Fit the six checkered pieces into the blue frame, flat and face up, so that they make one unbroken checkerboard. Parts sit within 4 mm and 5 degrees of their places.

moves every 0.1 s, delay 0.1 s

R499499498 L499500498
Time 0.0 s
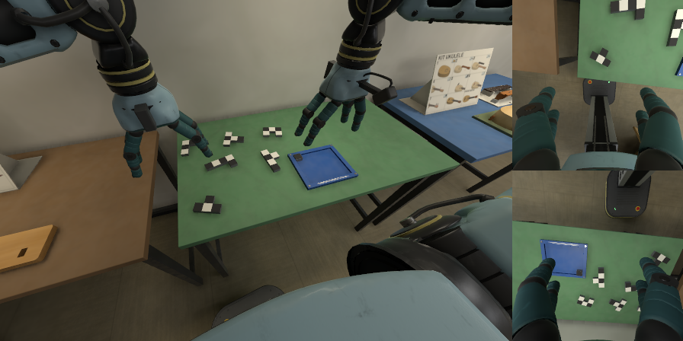C550 R539558334500600500408500461112t519434631i519566631m481566631r481434631e596504282 L456559313500600500592500539112t519566631i519434631m481434631r481566631e403516260 E477550

B501498499
B505491496
B510482492
R503501502 L503500502 B515473488
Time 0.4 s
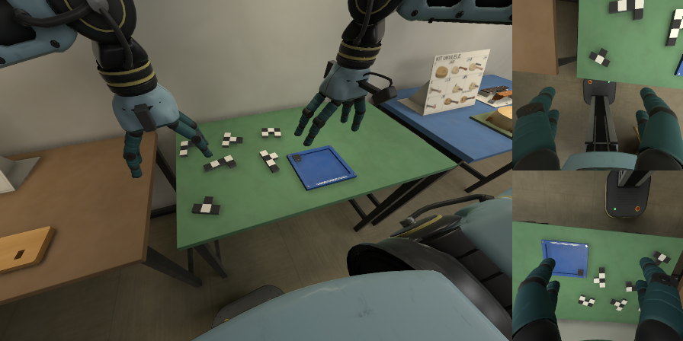C550 R539558335500600500408500461112t519434631i519566631m481566631r481434631e596504283 L456559314500600500592500539112t519566631i519434631m481434631r481566631e403516260 E477550

B519464484
B523456481
L503499500 B526450478
B528446476
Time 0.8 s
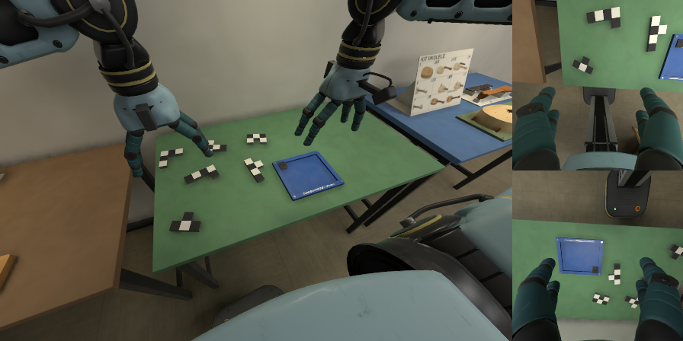C550 R539558335500600500408500461112t519434631i519566631m481566631r481434631e594504281 L456559314500600500592500539112t519566631i519434631m481434631r481566631e401516257 E477550

B530442474
B531439473
B532437473
B532438473
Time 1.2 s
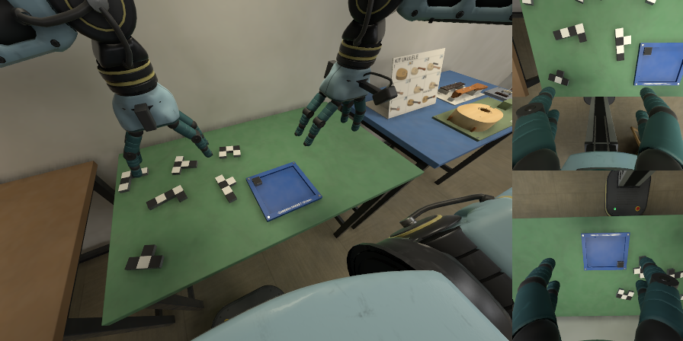C550 R539558334500600500408500461112t519434631i519566631m481566631r481434631e593504281 L456559314500600500592500539112t519566631i519434631m481434631r481566631e401516256 E477550

B531440473
B530443474
B527448477
B524454480
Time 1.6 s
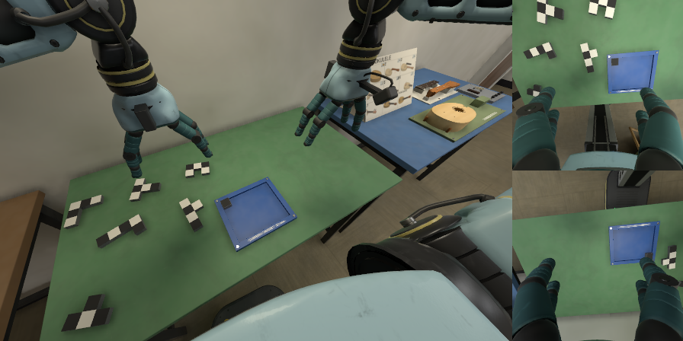C550 R539559334500600500408500461112t519434631i519566631m481566631r481434631e593504280 L456559313500600500592500539112t519566631i519434631m481434631r481566631e400516256 E477550

B521461483
B517469486
B512477490
B507486494
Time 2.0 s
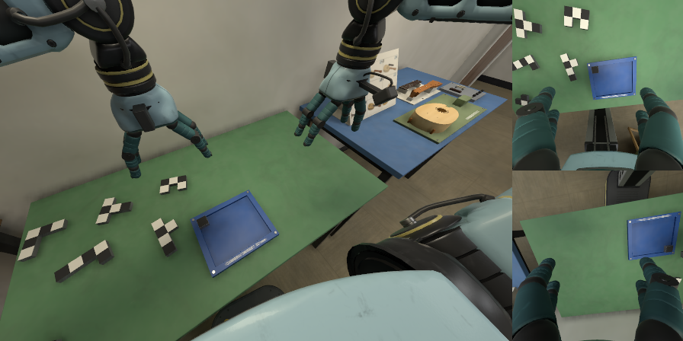C550 R539559334500600500408500461112t519434631i519566631m481566631r481434631e594504280 L456559313500600500592500539112t519566631i519434631m481434631r481566631e401516257 E477550

hold
hold
hold
hold
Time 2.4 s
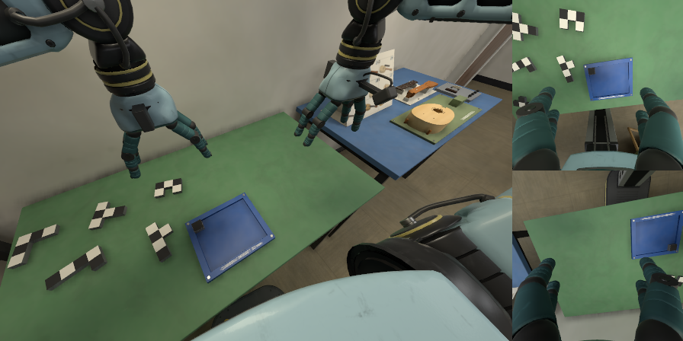C550 R539558334500600500408500461112t519434631i519566631m481566631r481434631e595504282 L456558313500600500592500539112t519566631i519434631m481434631r481566631e402516259 E477550

hold
hold
hold
hold
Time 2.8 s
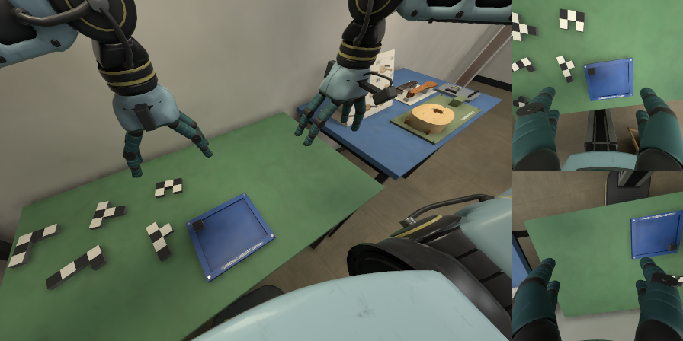C550 R539559334500600500408500461112t519434631i519566631m481566631r481434631e595504282 L456559313500600500592500539112t519566631i519434631m481434631r481566631e403516260 E477550

hold
hold
hold
hold
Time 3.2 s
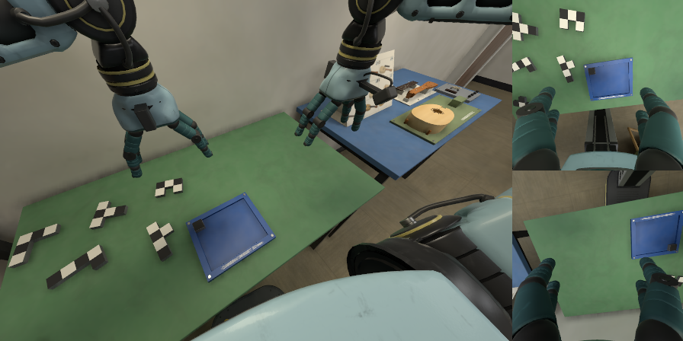C550 R539558334500600500408500461112t519434631i519566631m481566631r481434631e596504283 L456559313500600500592500539112t519566631i519434631m481434631r481566631e403516260 E477550

E512502
E538505
E572510
E603514
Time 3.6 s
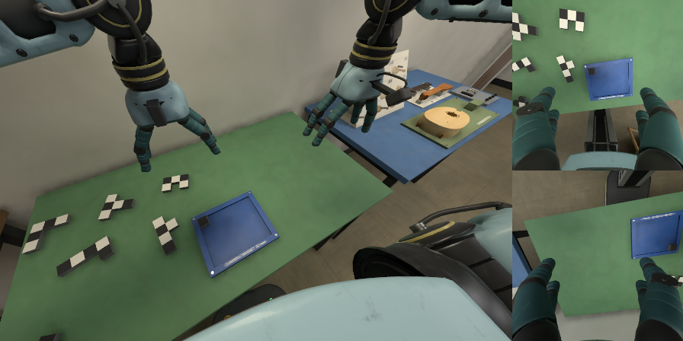C551 R547558331500600500405500469112t519434631i519566631m481566631r481434631e599504274 L463558317500600500595500531112t519566631i519434631m481434631r481566631e405516268 E481551

E622517
E624518
E607515
E574511
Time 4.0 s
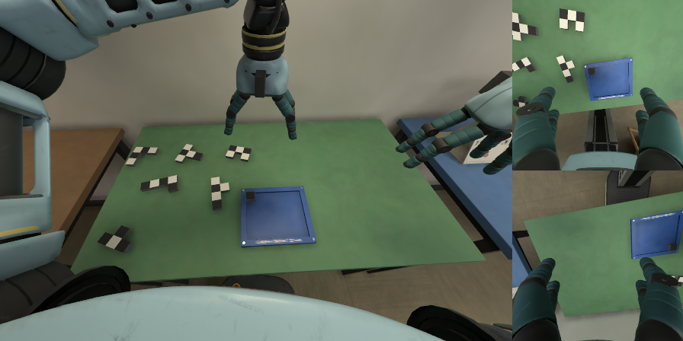C555 R587557297500600500401500517112t519434631i519566631m481566631r481434631e606503223 L506557324500600500599500483112t519566631i519434631m481434631r481566631e432514308 E510555

hold
hold
hold
hold
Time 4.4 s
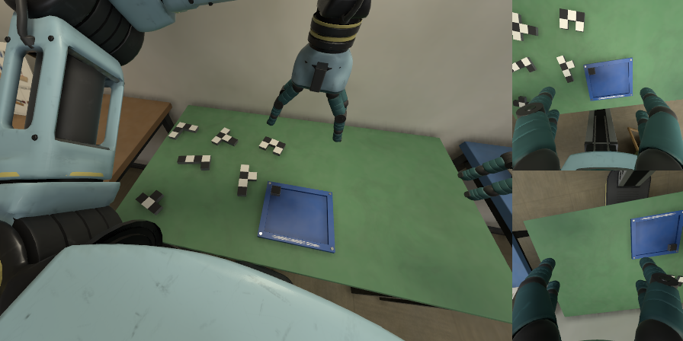C556 R597557279500600500407500536112t519434631i519566631m481566631r481434631e602502203 L523557321500600500593500464112t519566631i519434631m481434631r481566631e447514320 E521556

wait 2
L496500499500498500500t500499500i500501500m500501500r500499500
L485506499500490500500t500497501i500505502m500505502r500495502
L472512498500480500500t500488504i500519505m500519505r500481505
L456520498500469500500t500495501i500507502m500507502r500493502
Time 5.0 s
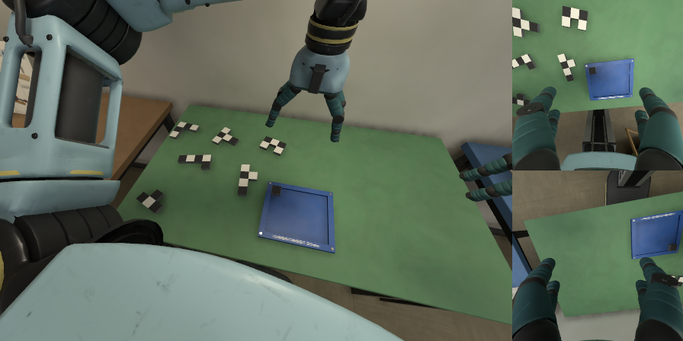C556 R597557279500600500407500536112t519434631i519566631m481566631r481434631e601502202 L520558321500600500596500470112t519564632i519436632m481436632r481564632e446514320 E521556

L444525497500460500500t500488502i500519503m500519503r500481503
L437529497500455500500t500505498i500492497m500492497r500508497
L436531496499453500500t500498500i500504500m500504500r500496500e438513488
L436531496499453500500t500507497i500488496m500488496r500512496
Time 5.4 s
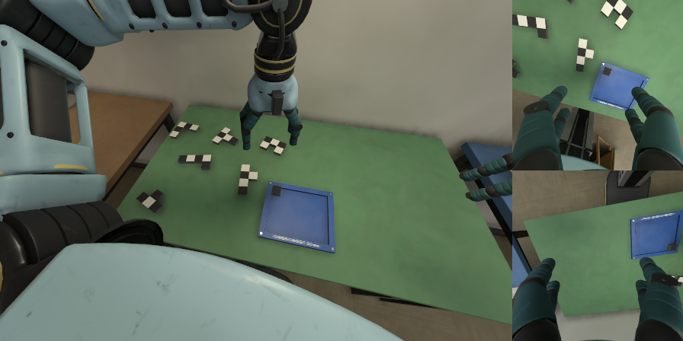C556 R597557279500600500407500536112t519434631i519566631m481566631r481434631e602502202 L502567321501600501598499518095t519557633i519447634m481447634r481553634e428517320 E521556

L437531496499453501500t500504498
L437532497499453501500
L438533499499453501500
L440533505499453501500
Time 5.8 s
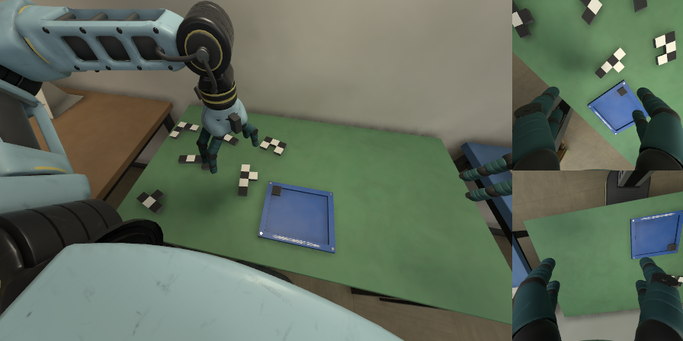C556 R597557279500600500407500536112t519434631i519566631m481566631r481434631e602503202 L480579320501600500572499569107t519562631i519439631m481439631r481561631e406525313 E521556

L441533512499453501500
L439534515500453502500
L436535514500453502500
L432537508500453502500
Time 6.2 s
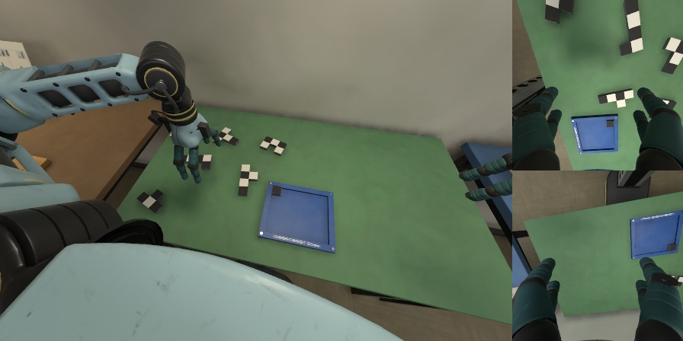C556 R597557279500600500407500536112t519434631i519566631m481566631r481434631e602502202 L459591324502600500523500597108t519562631i519438631m481438631r481562631e388540300 E521556

L430537502500453502500e474552436
L430539495500453502500e481546430
L432540490500453501500e490536429
L434543484500453502500e496526427
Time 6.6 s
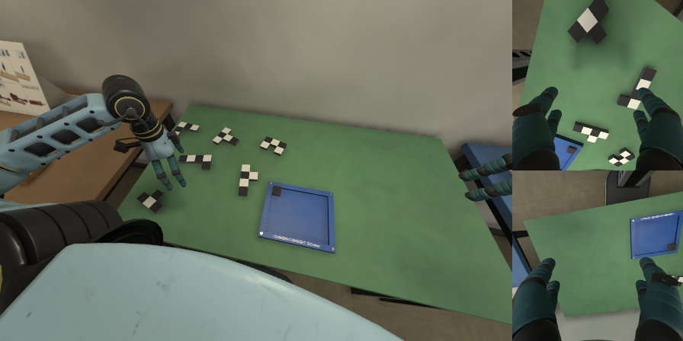C556 R597557279500600500407500536112t519434631i519566631m481566631r481434631e603502202 L435604325502600500466501594108t519562631i519438631m481438631r481562631e378558278 E521556

L438544480500454502500e503519432
L449543479500460502500e506513442
L461538481500469502500e508509458
L477525488500481502500
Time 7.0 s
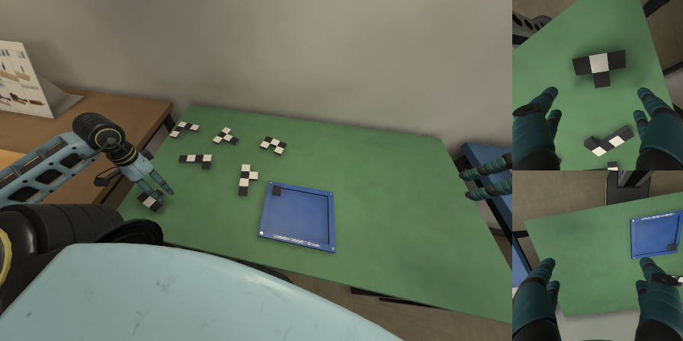C556 R598557279500600500407500536112t519434631i519566631m481566631r481434631e602502203 L417618320502600500426501568108t519562631i519438631m481438631r481562631e378566254 E521556

L489512494
hold
hold
hold
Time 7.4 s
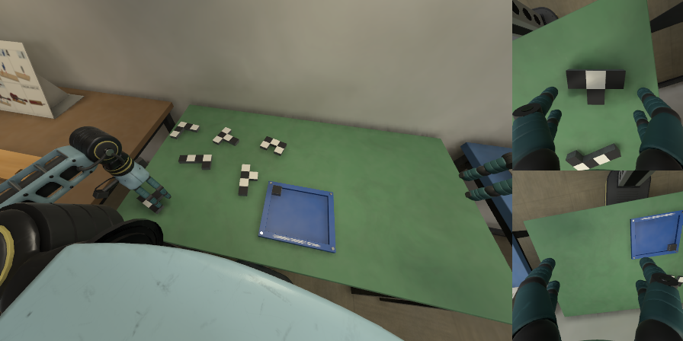C556 R598557279500600500407500536112t519434631i519566631m481566631r481434631e602502203 L411624318500600501416500554108t519562631i519438631m481438631r481562631e379567247 E521556

hold
hold
L500499499
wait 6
L501503498499499500500
L502508497
L502514497
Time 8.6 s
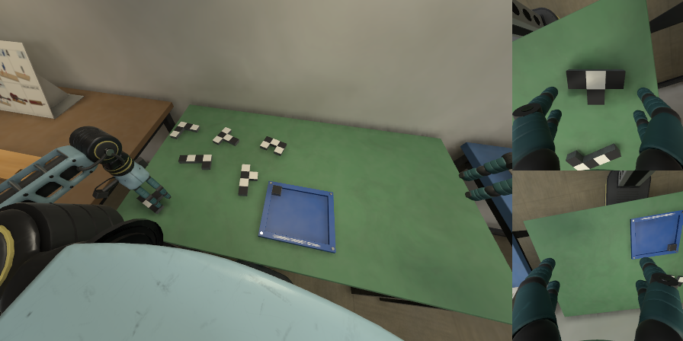C556 R598557279500600500407500536112t519434631i519566631m481566631r481434631e602502203 L411624317500600500416500554108t519562631i519438631m481438631r481562631e379567248 E521556

L501517498
L501517499
L500514499
L500509499
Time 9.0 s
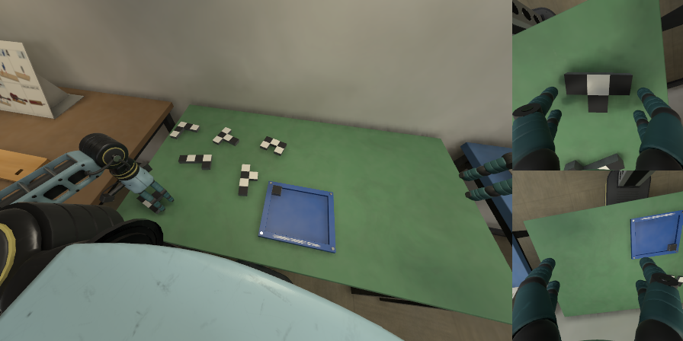C556 R598557279500600500407500536112t519434631i519566631m481566631r481434631e602502203 L411630317500600499416500554108t519562631i519438631m481438631r481562631e379567248 E521556

hold
hold
L500499499
hold
Lt500494500i500506500m500506500r500494500
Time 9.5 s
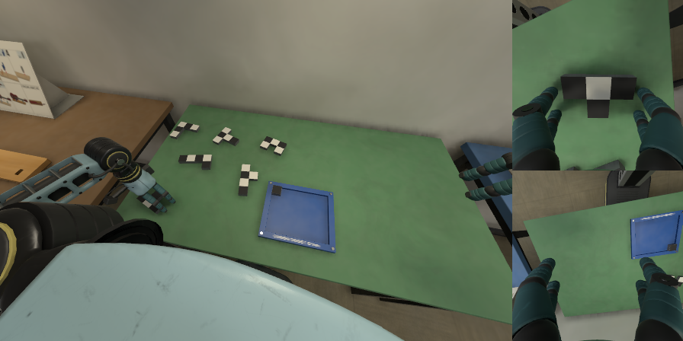C556 R598557279500600500407500536112t519434631i519566631m481566631r481434631e602502203 L411632317500600500416500554108t519562631i519438631m481438631r481562631e379566249 E521556

Lt500488500i500512500m500512500r500488500
Lt500488500i500512500m500512500r500488500
Lt500499500i500502500m500502500r500497500
Lt500497501i500507502m500505501r500495501
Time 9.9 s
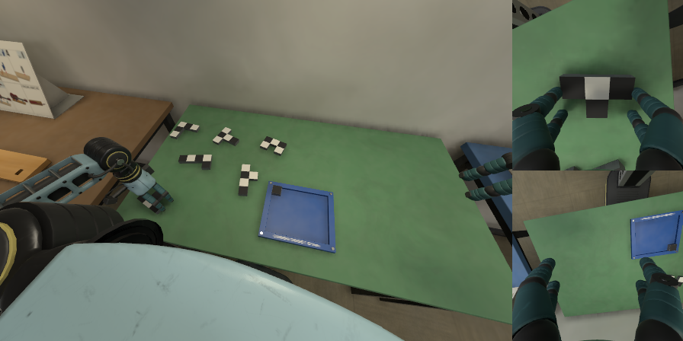C556 R598557279500600500407500536112t519434631i519566631m481566631r481434631e602502203 L411632317500600500416500554092t519553631i519445631m481448631r481552631e379566249 E521556

Lt500493502i500513503m500510502r500491502
Lt500491501i500514502m500512502r500488502
Lt500489501i500516501m500511501r500489501
Lm500507500r500492500
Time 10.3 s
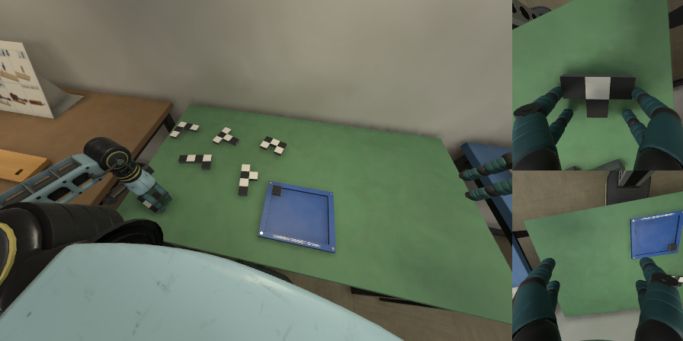C556 R598557279500600500407500536112t519434631i519566631m481566631r481434631e602502203 L411632317500600500416500554091t519553631i519446632m481456633r481544633e379566249 E521556

hold
hold
hold
L500490499
L501480500500501500500
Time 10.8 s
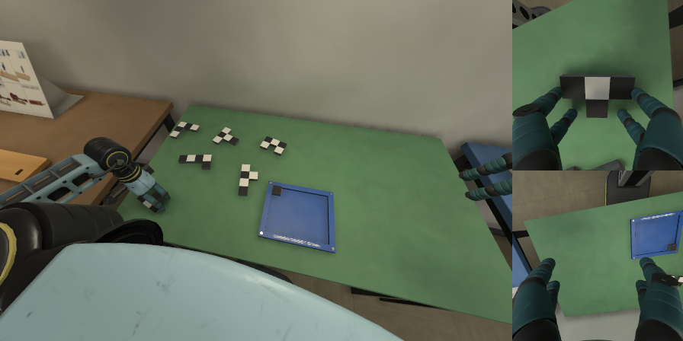C556 R598557279500600500407500536112t519434631i519566631m481566631r481434631e602502203 L411632317500600500416500554090t519552631i519446632m481461633r481538633e379566249 E521556

L509473504500509500500
L520473509500519500500
L535479515500530500500
L548486519500538500500e494487555
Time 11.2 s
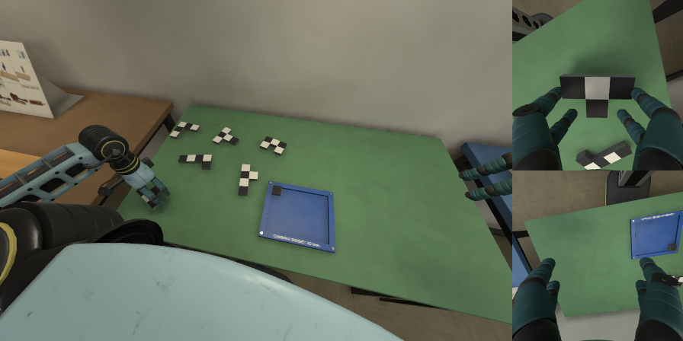C556 R598557279500600500407500536112t519434631i519566631m481566631r481434631e602502203 L416623319500600500424500565090t519552631i519446631m481462633r481538633e378565251 E521556

L560492518500543500500e498479569
L569494515500544500500e505471579
L576495507500544500500
L582496499500545499500
